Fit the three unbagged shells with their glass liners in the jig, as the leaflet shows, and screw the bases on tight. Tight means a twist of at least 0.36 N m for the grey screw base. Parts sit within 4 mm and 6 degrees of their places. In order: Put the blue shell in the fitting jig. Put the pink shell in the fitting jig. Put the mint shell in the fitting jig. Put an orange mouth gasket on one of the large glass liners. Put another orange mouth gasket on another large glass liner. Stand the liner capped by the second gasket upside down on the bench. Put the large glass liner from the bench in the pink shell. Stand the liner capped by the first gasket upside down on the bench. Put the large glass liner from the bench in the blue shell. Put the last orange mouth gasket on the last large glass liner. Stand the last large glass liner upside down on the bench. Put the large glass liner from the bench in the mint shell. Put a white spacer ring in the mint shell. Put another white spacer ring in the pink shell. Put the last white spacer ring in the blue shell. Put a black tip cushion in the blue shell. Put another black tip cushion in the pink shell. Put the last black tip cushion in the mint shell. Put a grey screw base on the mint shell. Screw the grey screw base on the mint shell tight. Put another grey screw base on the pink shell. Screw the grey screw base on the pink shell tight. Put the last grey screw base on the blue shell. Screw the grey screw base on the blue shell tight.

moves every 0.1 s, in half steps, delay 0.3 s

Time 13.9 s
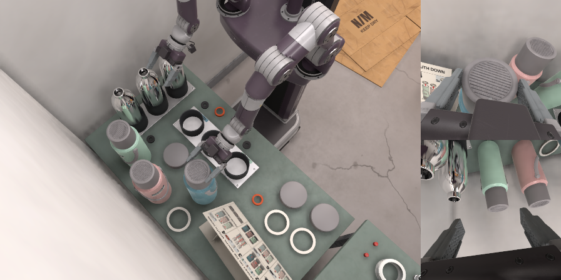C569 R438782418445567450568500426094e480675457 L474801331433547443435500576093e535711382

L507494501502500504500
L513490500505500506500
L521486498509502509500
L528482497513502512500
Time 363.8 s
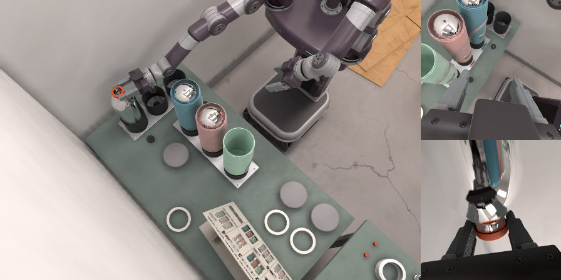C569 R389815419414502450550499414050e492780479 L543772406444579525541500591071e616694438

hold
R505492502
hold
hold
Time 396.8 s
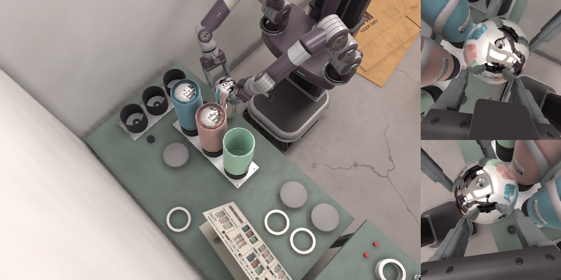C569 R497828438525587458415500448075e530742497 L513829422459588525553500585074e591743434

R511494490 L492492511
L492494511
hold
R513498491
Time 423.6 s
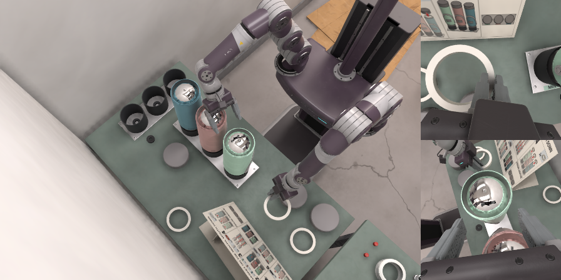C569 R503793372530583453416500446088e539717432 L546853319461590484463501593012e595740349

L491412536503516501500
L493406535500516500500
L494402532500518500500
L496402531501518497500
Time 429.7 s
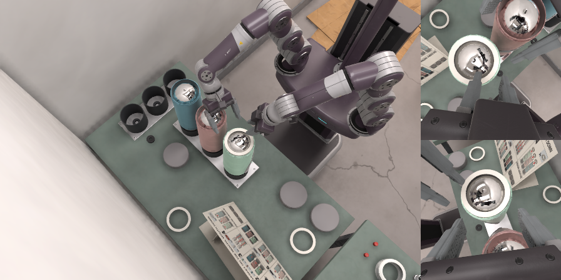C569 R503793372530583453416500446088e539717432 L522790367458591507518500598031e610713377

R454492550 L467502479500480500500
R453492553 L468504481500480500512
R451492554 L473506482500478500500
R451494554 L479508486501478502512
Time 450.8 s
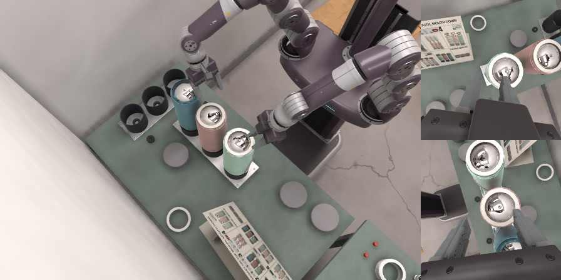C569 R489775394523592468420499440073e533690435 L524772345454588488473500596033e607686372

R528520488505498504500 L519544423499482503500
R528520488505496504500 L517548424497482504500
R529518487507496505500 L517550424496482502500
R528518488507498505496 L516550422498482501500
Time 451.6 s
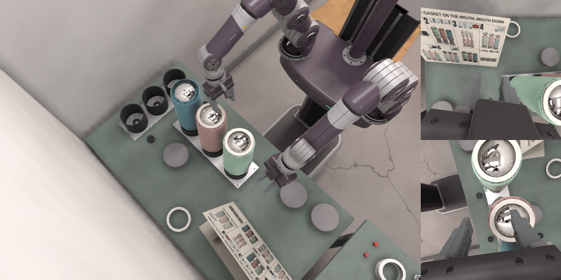C569 R501784388517596478422500437065e538689430 L531791313457587475449499586033e599694357

L503512485
R504498503 L503502496498498501500
hold
hold
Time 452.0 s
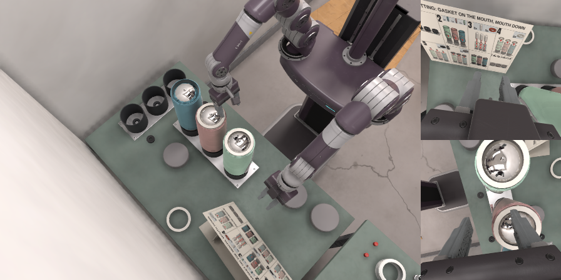C569 R505788385516597481423500436065e540689428 L533800301460587471441500581033e595701349

hold
hold
R501500502501500502500 L501498502
hold
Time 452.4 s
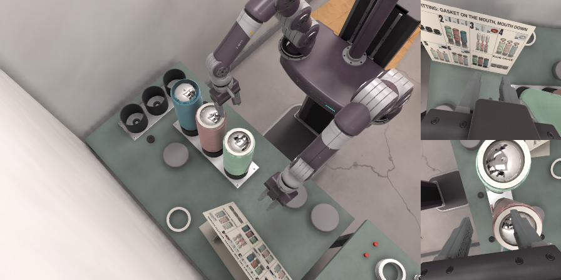C569 R505788386516597481423500436065e540689428 L533800300460587470440500580033e594701349

L501498502
hold
hold
B502498500
B506492500
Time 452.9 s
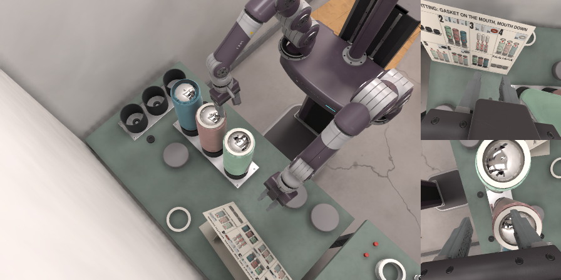C569 R505788386515597481423500436065e540689428 L533800301460587470440500580033e594701349

B512484500
B518476500
B524468499
B529460499
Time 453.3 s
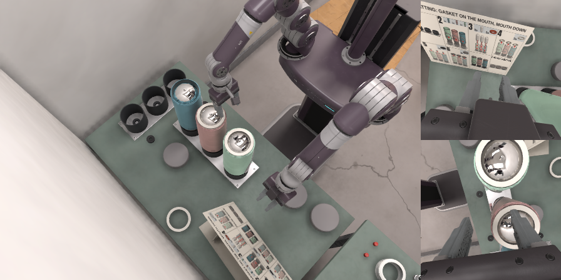C569 R503787386515597482423500436065e538689429 L531800301459586470440500580033e593701349

B533455500
B537450500
B539448499
B541445499
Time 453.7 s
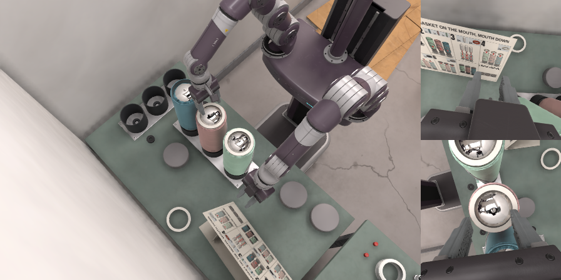C569 R484788389515597482423500436065e522689431 L512800304459586470441500580033e576701352

B541446500
B540447500
B538449499
B535453499
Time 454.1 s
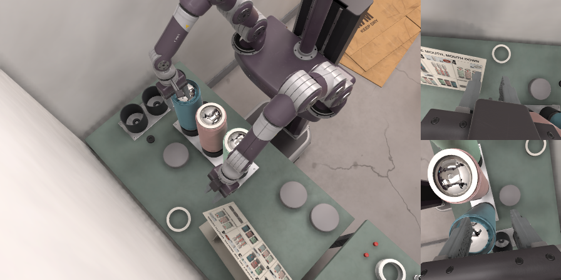C569 R455788394515597481423500436065e494689436 L483800309460587470441500581033e549701356

B531458500
B526464500
B521472499
B515480499
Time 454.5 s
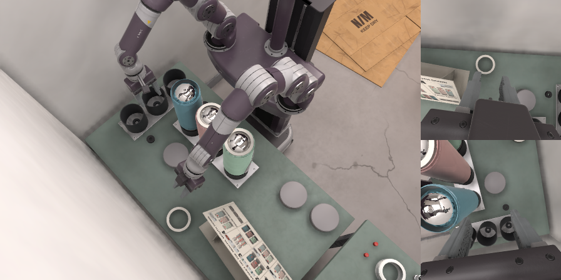C569 R429788399515597481423500436065e467688441 L456800314460587470441500581033e522701361

B508488500
hold
hold
hold
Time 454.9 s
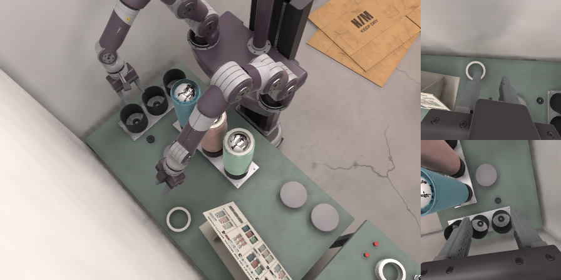C569 R415788401515597481423500436065e452688444 L442800316460587470441500581033e506701364

hold
hold
hold
hold
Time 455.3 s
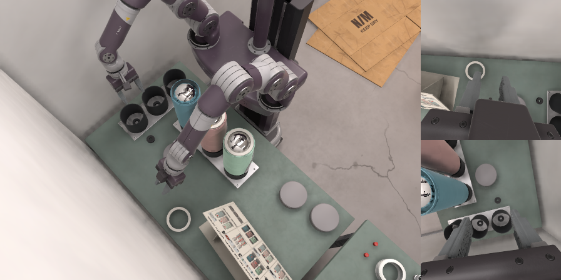C569 R416788401515597481423500436065e451688444 L443800316459586470441500581033e505701364

hold
R502510499 L503508501
R499528494500500500503 L503522501
R495550491503498501500 L500542500502500499500
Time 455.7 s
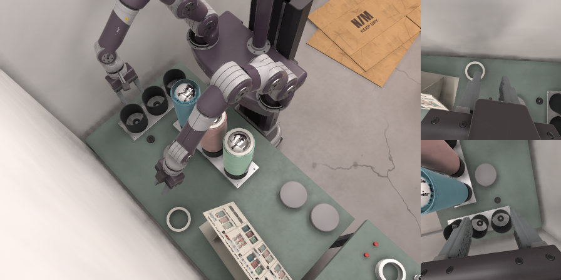C569 R415788401515597481423500436065e450689444 L442800316460587470441500581033e505701364

R493568490504496503496 L499560498
R492578488 L499568498
R492580488501498502495 L499568498499500498500
R492580488502498504500 L500570500501500497500
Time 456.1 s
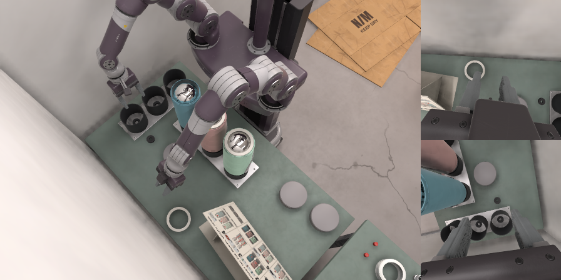C569 R414796400515597483423500436068e447691441 L442807316460587471441500581033e503704363

R494582488502498504500 L501572502
R495584491502498504500 L501572502
R500584496503498505500 L501570502500500500500
R504586498501498506500 L502572499
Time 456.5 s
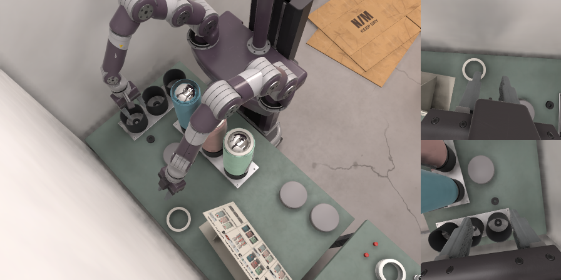C569 R412814397514598485425501434063e438701433 L442823315462588472441500581033e498715359

R504584500500498504500 L501572497
R504582503502498504500 L500570496502500499500
R504582503503498505500 L500568496
R503582501503498505500 L500570496
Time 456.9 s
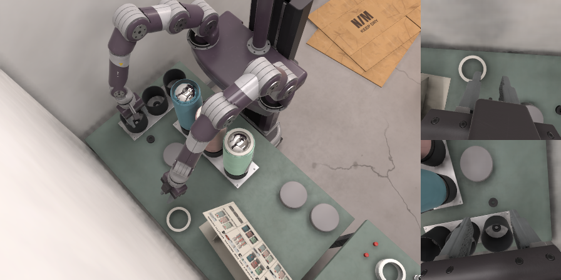C569 R412833396512598487426500433063e431713425 L442839315462588472441500580033e497731358

R502580499503498505500 L500568496
R502582499503498505500 L500568496500500500500
R502582499505498504500 L502568495
R502580499 L501566493
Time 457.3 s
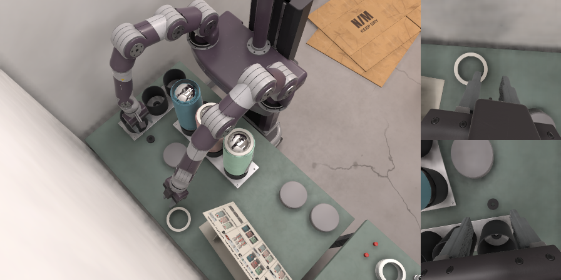C569 R412851396510599490427500432063e426727419 L441855314463589473441500580033e496746356

R501574502502498504500 L501560493
R501556502 L500546496
R500534500500500504500 L501528497
R501516502 L500512500
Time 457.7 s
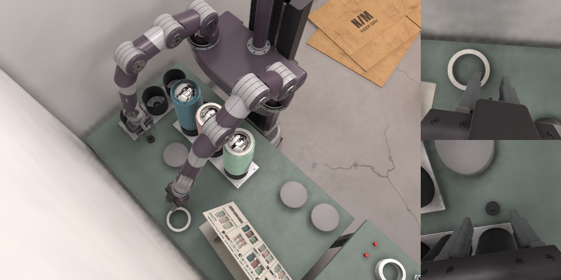C569 R412869396508599493428501431063e423743414 L441870312463589473441500581033e495761355

R501504502 L501502502500500500500
hold
hold
R501504502 L501504497
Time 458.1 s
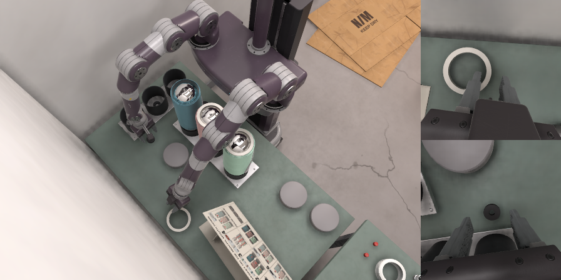C569 R412876396506600494428500430063e423751413 L441876312463589473441500580033e495769355

R501512502503500501503 L498512496
R502526504504500503500 L495522496
R501536502502500504496 L493530495
R499542503502498504500 L495534494
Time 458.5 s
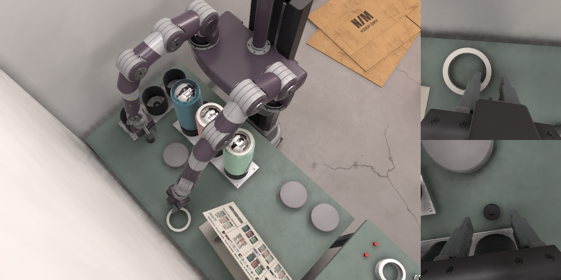C569 R412877396506600494428500430063e423752413 L441877311463589473441500581033e494769354

R499542503 L495536494500500500503
R500540500501500502500 L495536496
R502538499 L498534496498500501496
R503530501 L499526498
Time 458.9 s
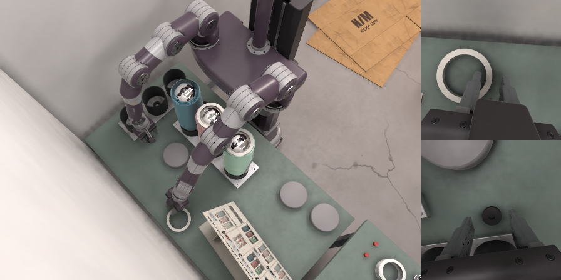C569 R412885396504600496429500430060e423759411 L439884310464589473441500581034e493776353

R501518502500500500503 L500516500
hold
R501500502498500501495 L503500501
hold
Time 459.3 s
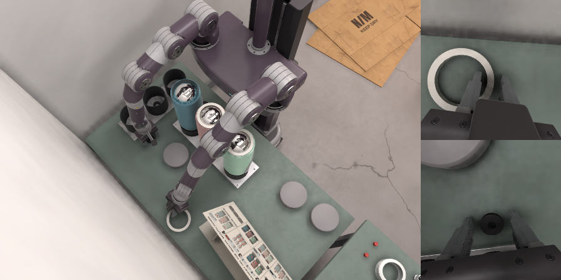C569 R412893396504600497429501430061e424768411 L438891309464589473441500580032e492783352

hold
hold
hold
R503498501500500500460 L501496502500500500467
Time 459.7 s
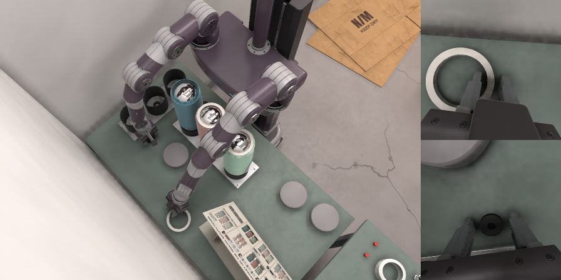C569 R412893396504600496429500430058e423769412 L438891309463589473441500580032e492785352

R503498501500500500460
R500500500500500500490 L503498501
R501500502500500500490
R501498502500500500490
hold
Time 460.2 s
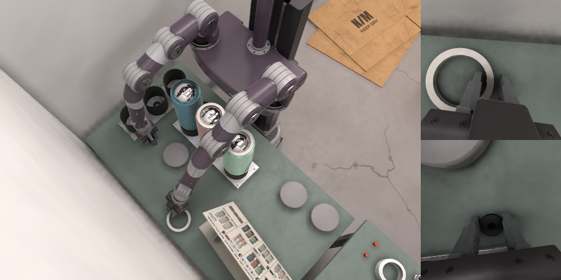C569 R412893396504600496429500430039e424769412 L438891309464589473441500580032e492784352

hold
hold
R503484501 L504486503
R502464499 L504468503
R503438501 L503442505
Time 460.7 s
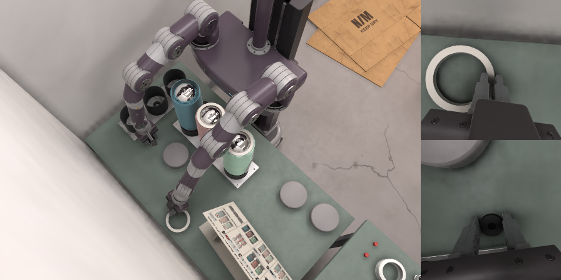C569 R412894396504600496429500430039e423769412 L438891309464589473441500580011e492784352

R502418504 L505422506
R502406504 L509410509
R504402503 L510406511502502499500
R506400504499500498500 L508402512
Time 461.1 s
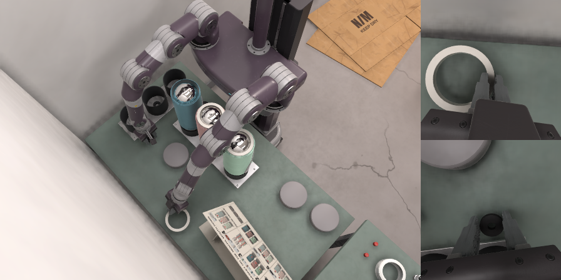C569 R412886396504600496429500430039e423762411 L438885309463589473441500580011e492778353

R505402504498502496500 L506404512
R503402505497502495500 L504404516
R503402505495502494500 L505408518
R501400506494504492500 L506406521500502500500
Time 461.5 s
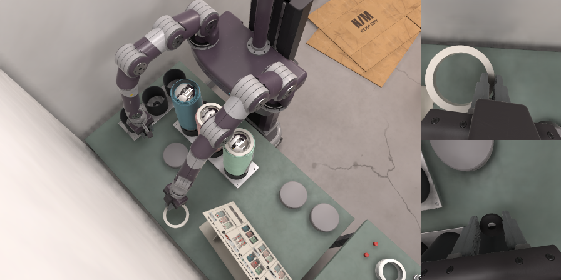C569 R412866396504600495429499430039e425742413 L439865311463589473441500581011e494759354

R502402508494504492500 L506408524e500404509
R500402509494504492500 L506406524502502499500
R497402508495504494500e525434544 L506410521501504497500
R497404511495502494500 L506412524
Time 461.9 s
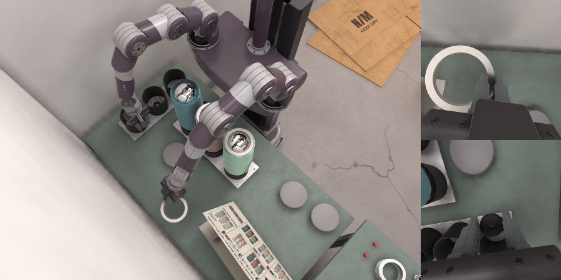C569 R412845397507599491427499431039e428723420 L440845315463589473442500581011e495739357

R494400514495502494500 L505410527500504500500
R490400516494504492500 L502410530500506500500
R486402521494504492500 L500412531502506499500
R484402526494504492500 L498414535502508499500
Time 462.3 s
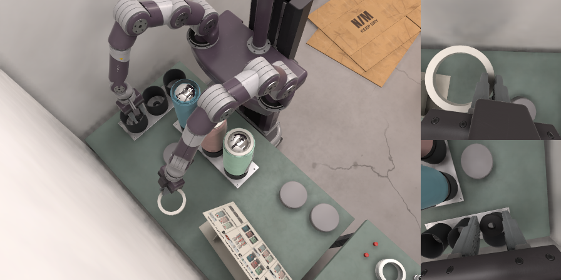C569 R411824399511598486425499433039e433707429 L440826320463589474443500582011e495718359

R483404529495504494500 L497414538502508499500
R481408528495504494500 L498416539500508500500
R478416527495504494500 L499422538500508500500
R481438521495502496500 L501440529
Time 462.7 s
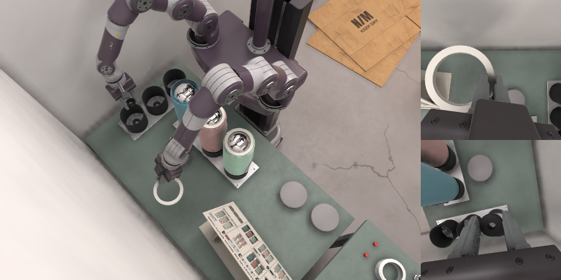C569 R409803403515597481423499436039e439696440 L440807326461589476447500585011e500702366

R488460513498502496500 L502460517501504497500
R493480504 L501480506
hold
hold
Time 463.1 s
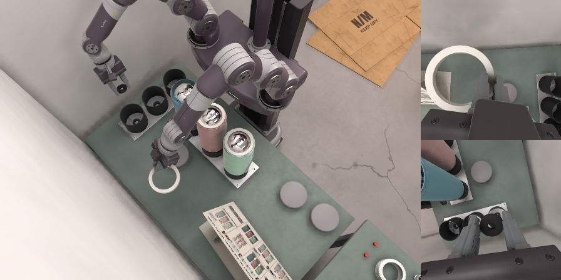C569 R404786409518595476422499438039e444690447 L440791334460589478452500588011e507693373

hold
hold
hold
R503498501 L503498501
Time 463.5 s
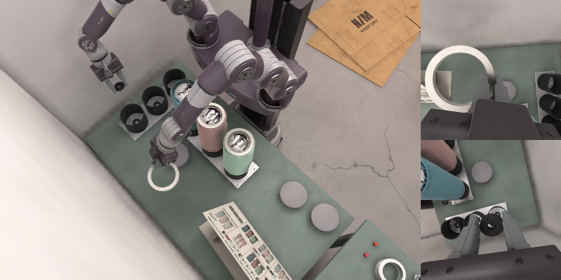C569 R403784409519595476421500438039e444690448 L439789334460589479453500588011e508692374

hold
hold
L504498503 B497501500
B488502500
B474504500
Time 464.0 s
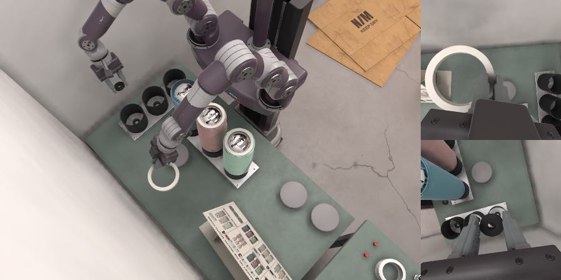C569 R403784409519595476421500438039e444690448 L440789335460589479453500588011e508692374

R510494506498500501500 L509494504 B461507500
L510492506499500503500 B451509500
L508494503 B444510500
B440510500
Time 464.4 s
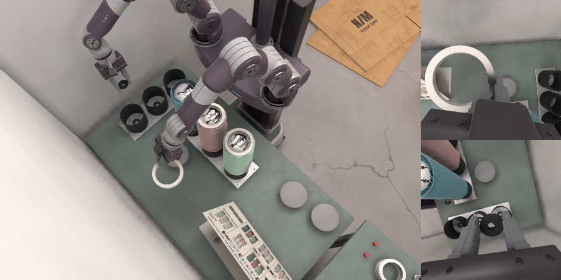C569 R408785413519595476421500438039e449690451 L445790338461590479453500588011e513692378

B438511500
B441511500
B447509500
B455508500
